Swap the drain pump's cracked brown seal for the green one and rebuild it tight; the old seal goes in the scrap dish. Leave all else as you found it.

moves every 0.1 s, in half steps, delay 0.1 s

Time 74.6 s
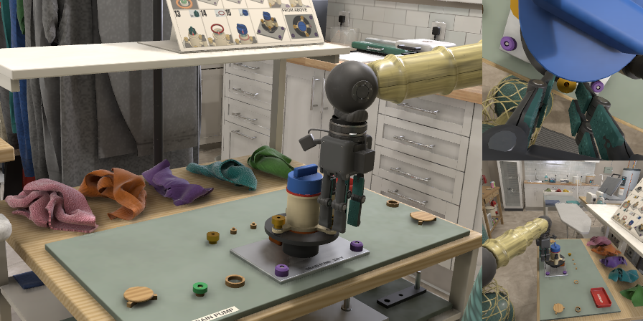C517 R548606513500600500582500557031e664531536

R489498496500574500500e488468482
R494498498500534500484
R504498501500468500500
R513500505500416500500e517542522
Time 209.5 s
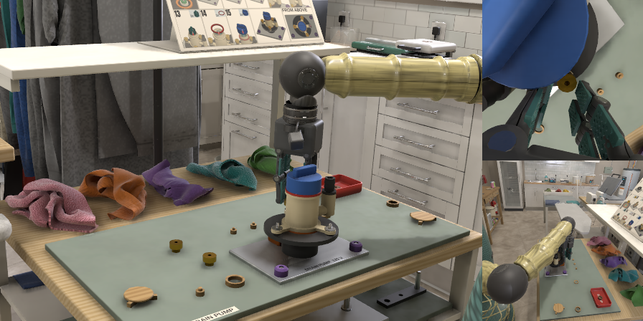C517 R530606542500600500403500526031e649554552

R484498498500396500500e484518509
R484500496499396502500e486518508
R486500492500396500500e484514507
R488500487502394501500e484514507
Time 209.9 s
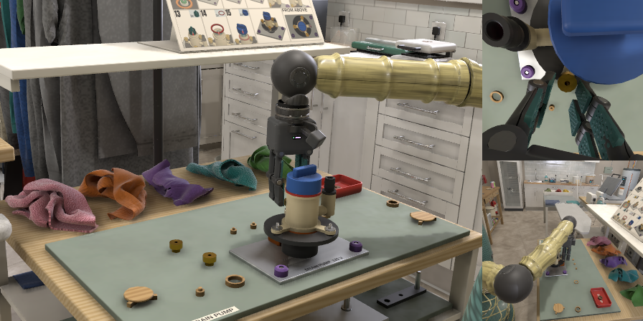C517 R527606542500600500413500451031e646558553

R489498485500392500500e486516508
R494500487500416500500
R496500494500460500500
R499498497500490500500
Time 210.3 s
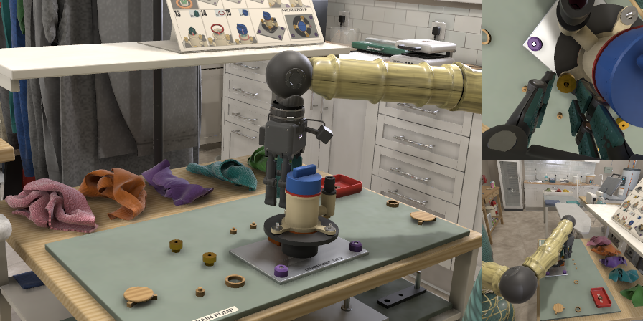C517 R525606539500600500463500407031e643560554

hold
hold
R502500505500546500484
R506500511500592500500e510488495
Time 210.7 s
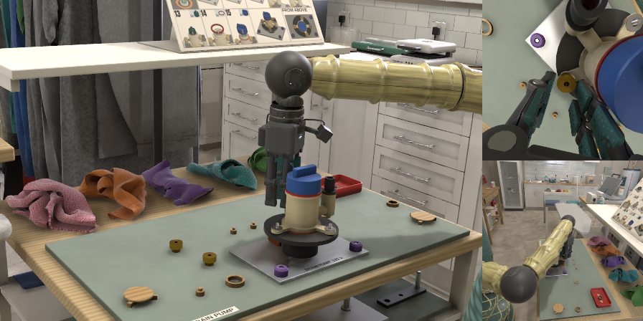C517 R525606539500600500461500408031e644559554

R511498511500608500500e515490495
R512498509500606500500e516488493
R513498505500604500500e518484492
R514500501500604500500e517488494
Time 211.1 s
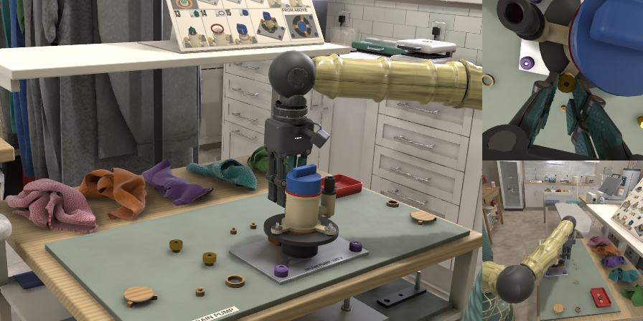C517 R527606542500600500407500463022e647556553

R515500500500602500504e516486493
R515500495500602500500e516484491
R513500494500586500500e514488492
R509500495500560500514e509492495
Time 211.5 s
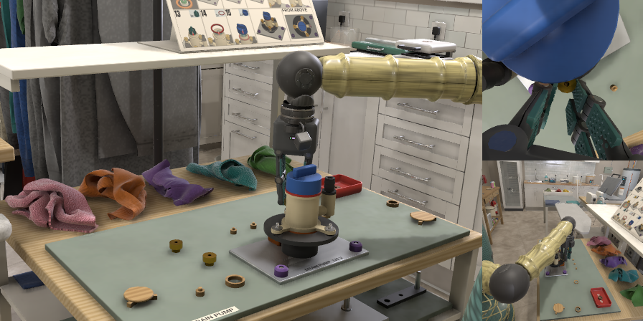C517 R530606542500600500407500538022e651554551

R499500497500502500509e498498499
R490498503500440500500e487510506
R486500503501404498500e484514509
R485500500500396500500e482514508
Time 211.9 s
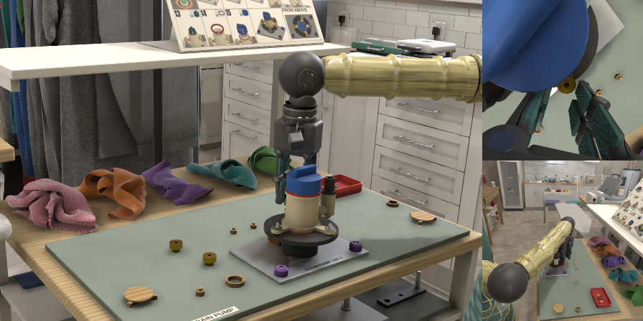C517 R530606542500600500403500525031e649555552

R484498498500396500500e484514507
R484498496500396500500e483512506
R485498494500394500500e484514507
R487500490500396500500e484514507
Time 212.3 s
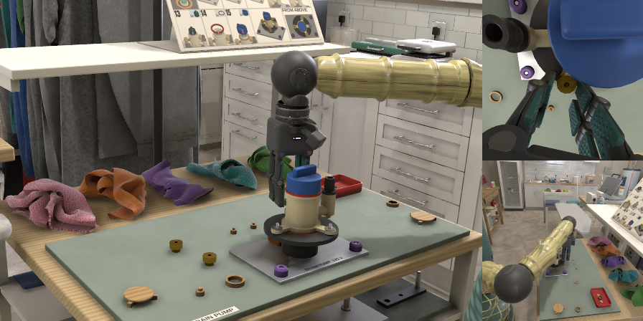C517 R526606541500600500414500449031e645558553

R490500487500406500500e487512506
R494500489500430500500e491512505
R498500495500474500484e499504502
R502500505500538500500
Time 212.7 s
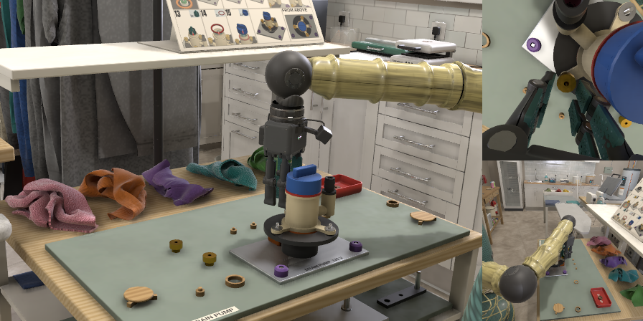C517 R525606539500600500458500409031e643560554

R507498509500588500500e513488494
R511498511502606501500e515490495
R512498507500606500500e515490495
R514498503500604500500e517486494
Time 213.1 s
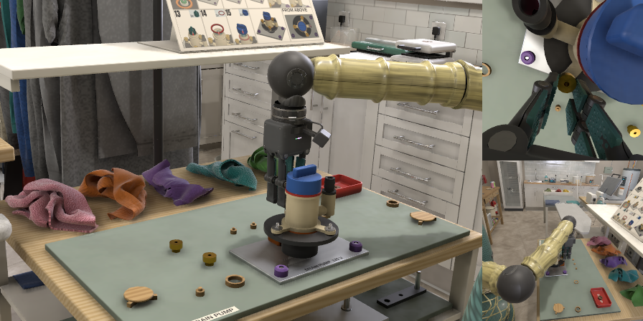C517 R527606541500600500413500451022e646557553

R514498501500604500504e518484492
R516498498500604500500e516484491
R514498497500600500500e514484491
R510498495500578500500e509488493
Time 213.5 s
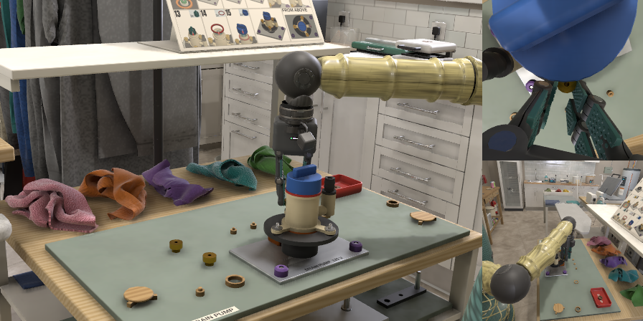C517 R530606542500600500404500526022e650554551

R505498498500544500514
R496498500500484500509
R488498502501426498500e486512507
R484500502501400498500e481516510
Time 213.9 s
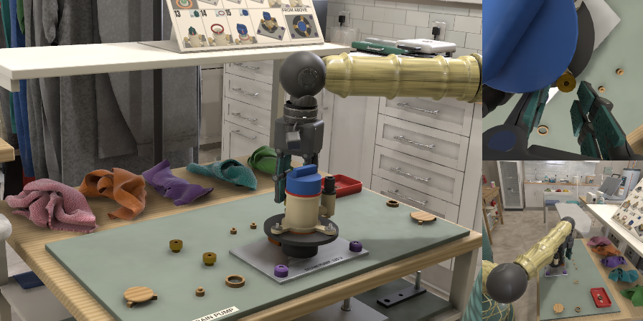C517 R530606542500600500407500537031e650554552

R485500500500396500500e486514507
R484498496500396500500e484514507
R485500494500396500500e482516508
R484502492500396500500e484514507
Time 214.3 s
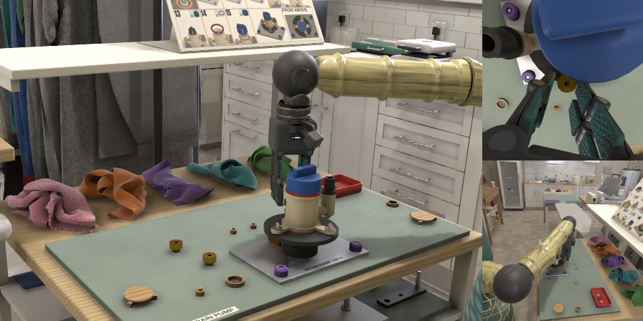C517 R527606542500600500408500461031e646557553

R487502489500396500500e487512506
R492500488500412500500e490512505
R495498490500438500484e494508504
R501498498500492500500e502502501
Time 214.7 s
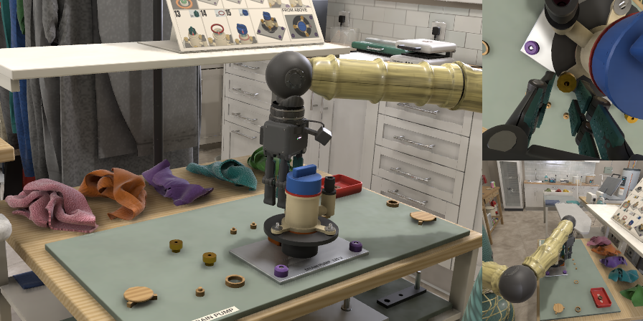C517 R525606540500600500454500411031e643560554

R504498506500558500500e508492497
R509500510500598500500
R511500511500606500500e517486494
R514500508500604500500e517488494
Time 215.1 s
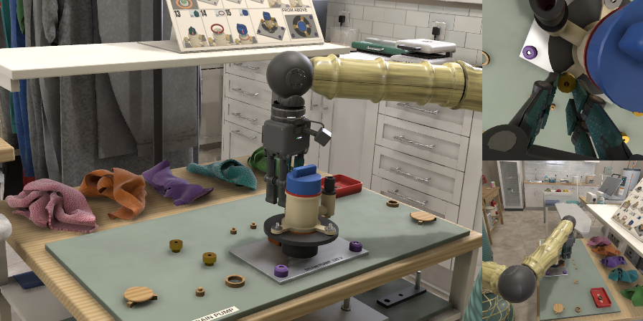C517 R526606541500600500421500439022e646557553

R516500504500604500504e517488494
R514500501500604500500e517488494
R516500498500606500500e516486491
R515500495500604500500e516484491
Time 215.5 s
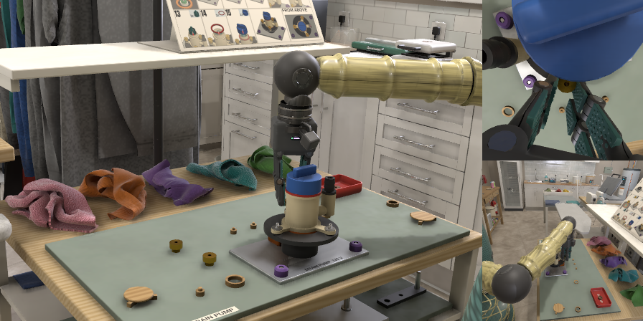C517 R529606542500600500401500513022e650554552

R511500494500580500500e511488494
R506500496500540500500e503494497
hold
hold
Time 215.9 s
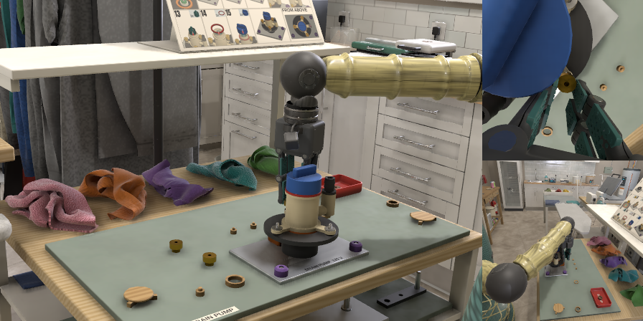C517 R531606541500600500417500556022e651553551

R493500502501456498515
R486500503501412498509e484512507
R484500502500396500500e484518509
R487500501500396500500e484518509
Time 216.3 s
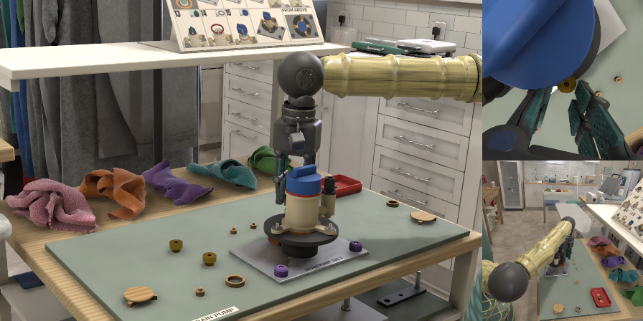C517 R529606542500600500402500518031e649555552

R486498499500396500500e484516509
R483500493500396500500e482514508
R484498492500396500500e484514507
R489500489500396500500e487514506
